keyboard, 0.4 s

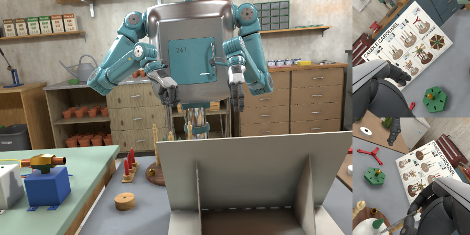R -38 219 1001, 0 100 0, 61 0 -79, 0, tips 18 36 106, 19 53 108, 6 44 64. L 193 227 1018, 0 100 0, 5 0 100, 96, tips 15 12 123, 21 -106 124, 4 -106 125. Base. Camera 469, -2 25 97, 100 8 0

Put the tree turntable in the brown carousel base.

R> f13
